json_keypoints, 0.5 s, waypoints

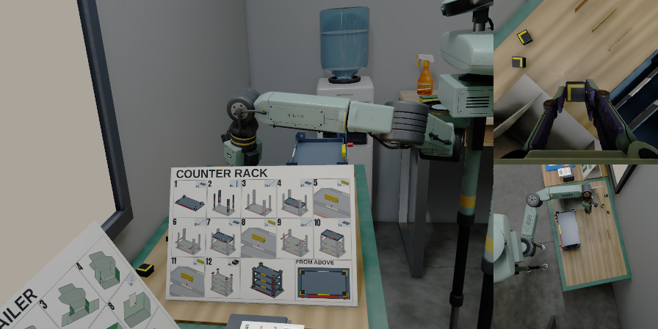R 765 232 162, 14 -20 -97, -69 -72 4, 33. Base. Camera 509 1315 627, 20 -92 -33, -98 -19 -7
{"arm": {"points": [748.0, 255.6, 278.2, 783.6, 250.8, 160.7, 747.1, 212.9, 163.1]}, "base": [0.0, 0.0, 0.000]}

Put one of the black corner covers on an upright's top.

{"arm": {"points": [641.8, 263.8, 373.2, 683.0, 247.5, 261.2, 678.5, 227.6, 264.3]}, "base": [-0.2, 0.1, 0.000]}
